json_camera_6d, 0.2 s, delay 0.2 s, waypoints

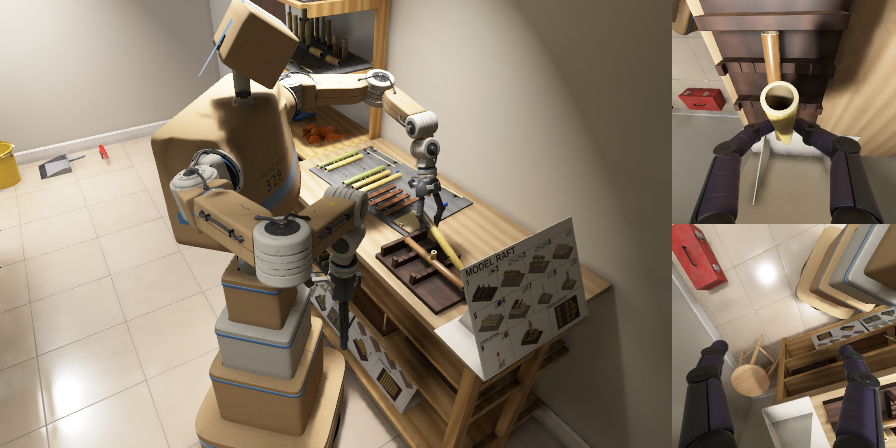R 7 217 1052, -5 82 58, -13 -58 81, 126, tips 0 -74 146, 0 74 147. L 296 1 1423, 13 96 24, 83 -24 50, 18, tips 0 18 146, 0 -17 146. Base. Camera 1010, 1 -80 -60
{"right": {"position": [0.007, 0.217, 1.052], "rotation": [-0.990, 0.033, -0.138, -0.132, -0.576, 0.806], "gripper": 0.126, "thumb": [0.000, -0.074, 0.146], "index": [0.000, 0.074, 0.147]}, "left": {"position": [0.296, 0.001, 1.423], "rotation": [-0.537, -0.137, 0.832, 0.833, -0.241, 0.498], "gripper": 0.018, "thumb": [0.000, 0.018, 0.146], "index": [0.000, -0.017, 0.146]}, "base": [0.000, 0.000, 0.000]}

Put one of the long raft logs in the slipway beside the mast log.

{"right": {"position": [0.007, 0.216, 1.052], "rotation": [-0.990, 0.033, -0.138, -0.132, -0.576, 0.807], "gripper": 0.126, "thumb": [0.000, -0.074, 0.146], "index": [0.000, 0.074, 0.147]}, "left": {"position": [0.296, 0.004, 1.426], "rotation": [-0.524, -0.086, 0.847, 0.836, -0.241, 0.493], "gripper": 0.003, "thumb": [0.000, 0.004, 0.140], "index": [0.000, 0.004, 0.137]}, "base": [0.000, 0.000, 0.000]}
